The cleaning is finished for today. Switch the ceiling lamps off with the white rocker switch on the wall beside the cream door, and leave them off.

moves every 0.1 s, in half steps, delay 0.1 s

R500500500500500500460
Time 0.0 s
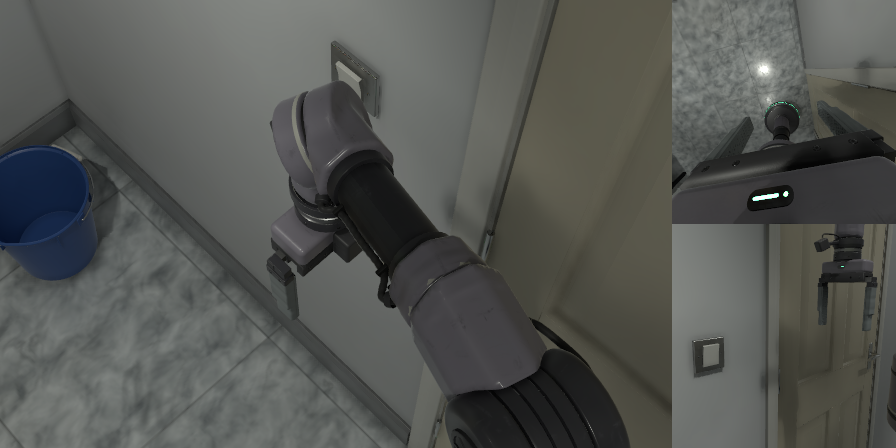C560 R492738372500600500572500569110e527659301

R499502513506496493460
R497506538517492484460
R493512560526490478500
R489516576531490476500
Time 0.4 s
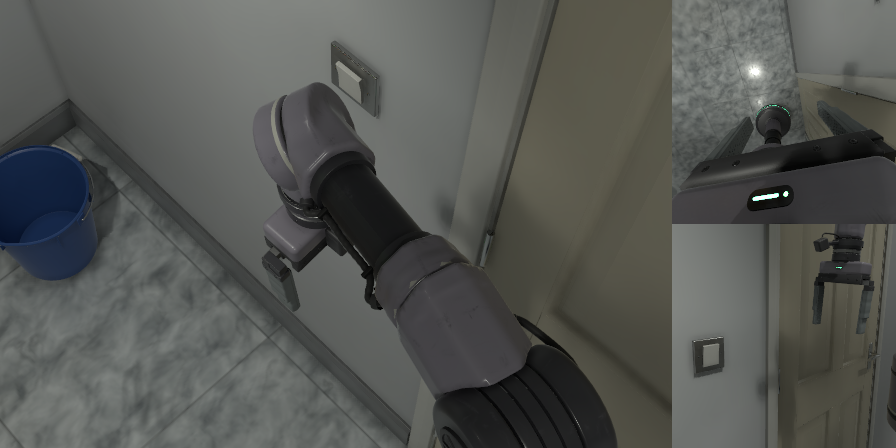C560 R491739378508599508569489571103e525660303

R488516585534492477460
R485514589534492477460
R486514591534490477460
R484514591535490479460
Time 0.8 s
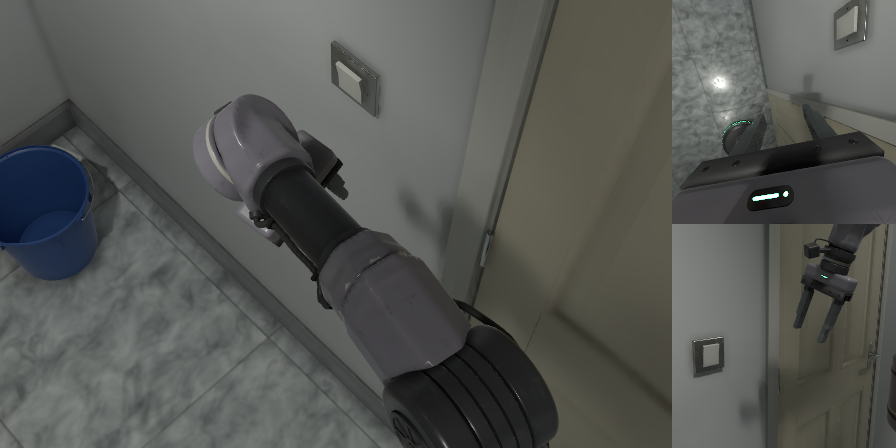C560 R489742396524592531560461570052e517666309

R484514591533490480460
R483512589535490479500
R483512589535490481500
R483512588535488481500
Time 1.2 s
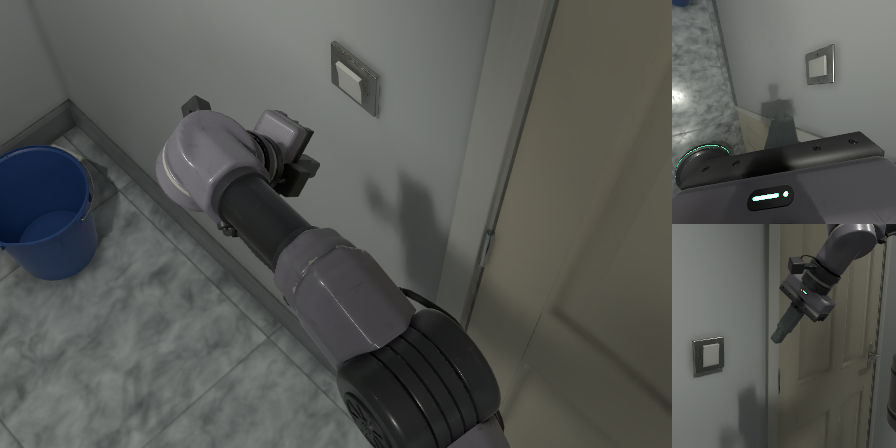C560 R486746415534578552548438562000e509675316

R484510585535488479500
R484508581532486478500
R485508572530484479500
R488504559529484477500
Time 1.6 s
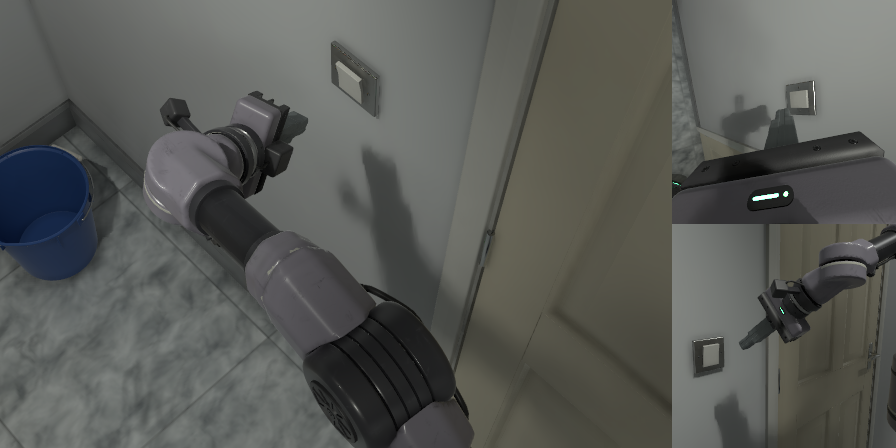C560 R483748431539561569534421551000e502686323

R492500538521488483500
R495500515
R499500503506498498500
hold
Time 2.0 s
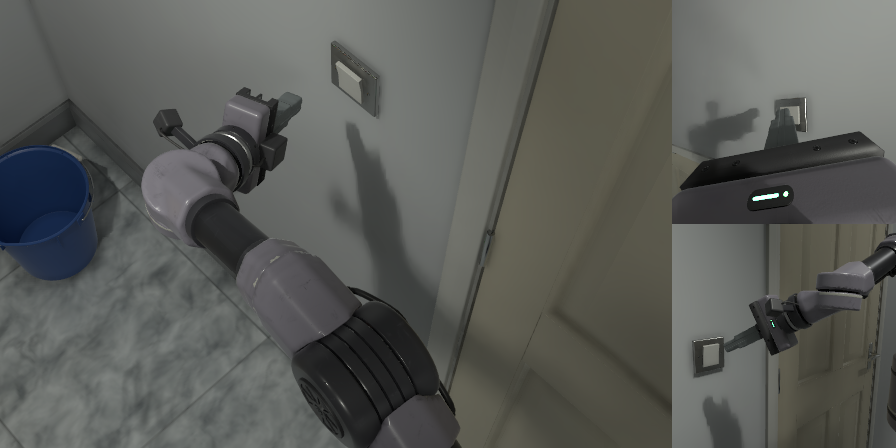C560 R481748440540546579520411541000e500692326

hold
R504504505
R525522524
R548538547
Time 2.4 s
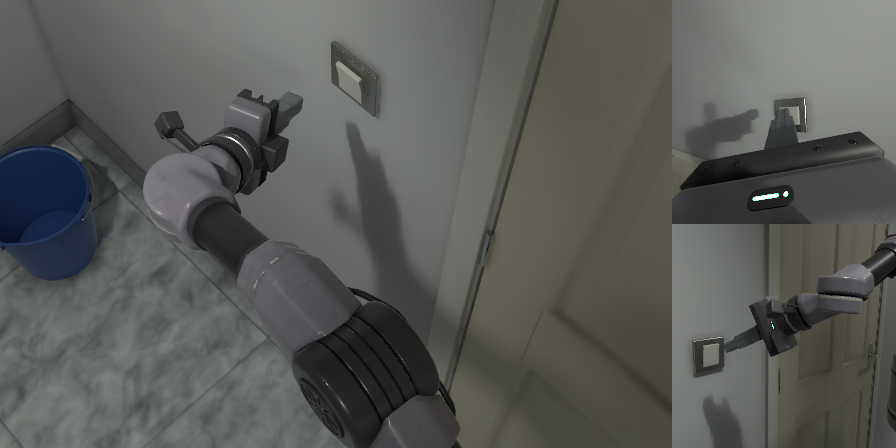C560 R482749441540545580520411540000e500692326

R556538557
R554526551
R541512535
R525502522
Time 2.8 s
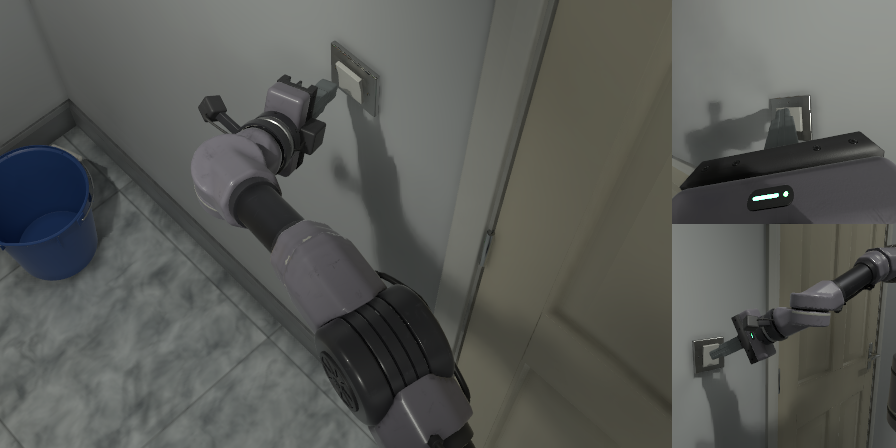C560 R493756452540545580520411541000e504698333

R515502515
R511500511
R507500506
hold
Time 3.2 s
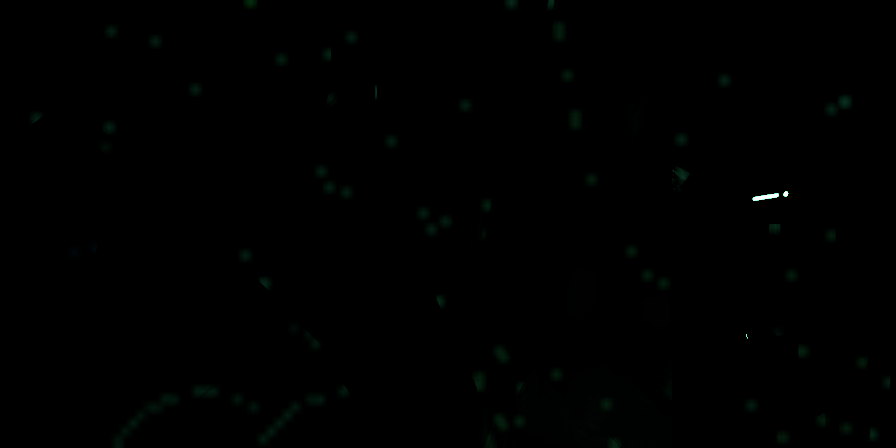C560 R496756455540545580520411541000e506699335

hold
R486498487500500500540
R466496466500500500540
R450490443500500500540
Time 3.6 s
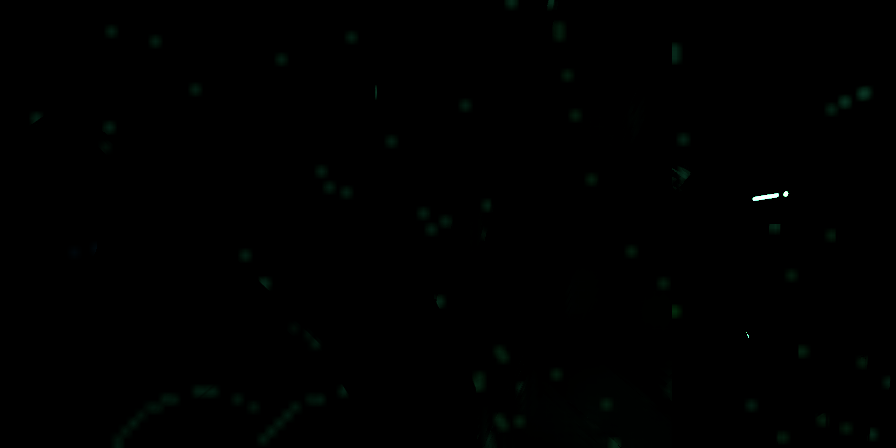C560 R494756453539545580520411541000e506699334

R442480429500500500540
R443478426500502500540
R449480430498502501540
R455482441498502501540
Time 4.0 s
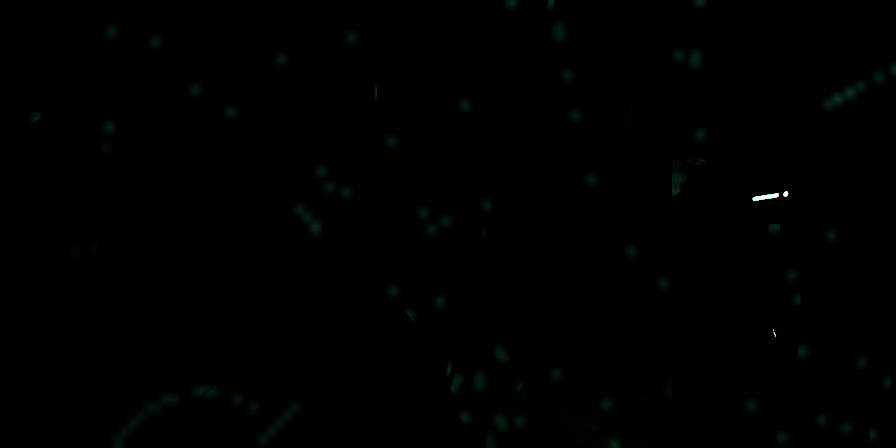C560 R483753439539545580520411540034e501691326

R465486454499502498540
R481494475499500498537
hold
R500500500
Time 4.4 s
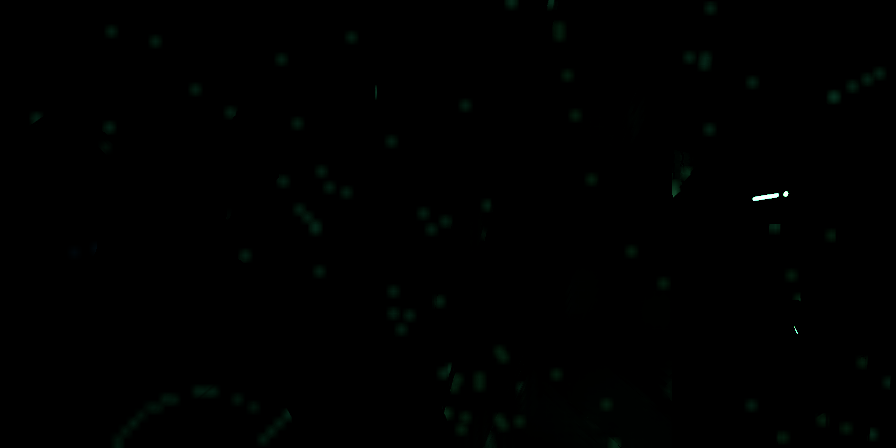C560 R476750430539545580520411540110e498688320

hold
hold
hold
hold
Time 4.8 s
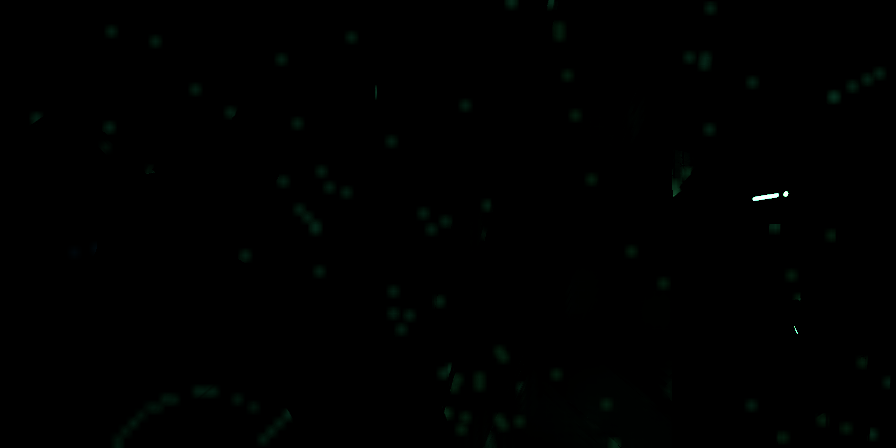C560 R476750429540545580520411540110e498688320

hold
hold
hold
hold
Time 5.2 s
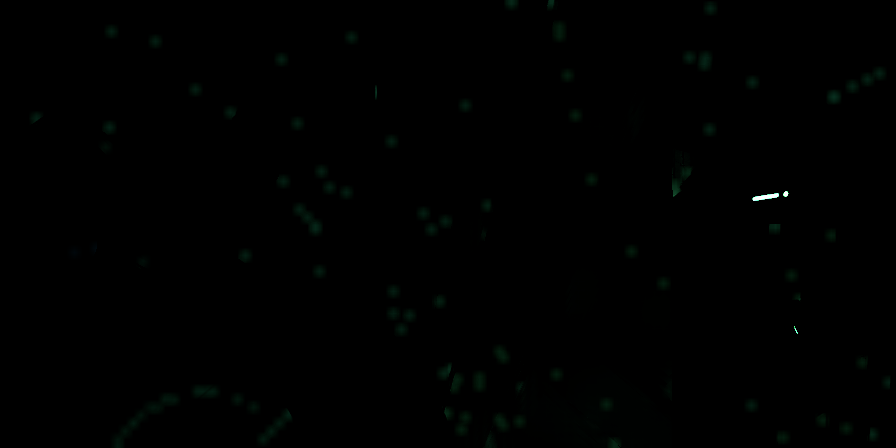C560 R476750430540545580520411540110e498688320

hold
hold
hold
hold
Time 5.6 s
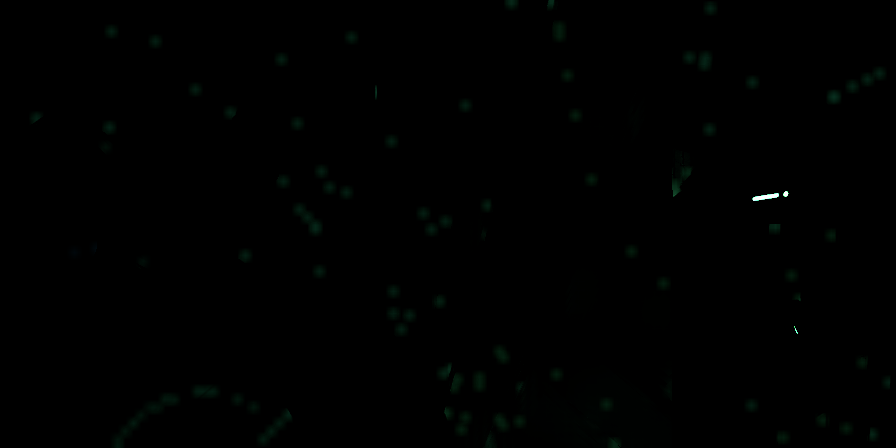C560 R476750430540545580520411540110e498688320

hold
hold
hold
hold
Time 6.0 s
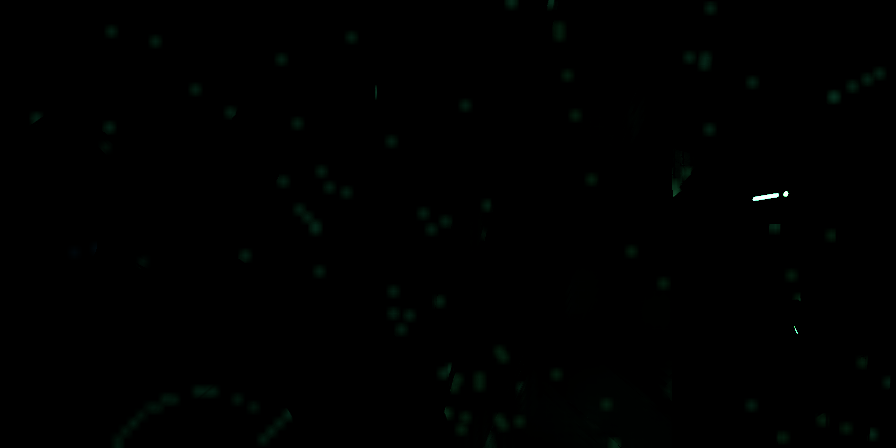C560 R476750430540545580520411540110e498688320

done
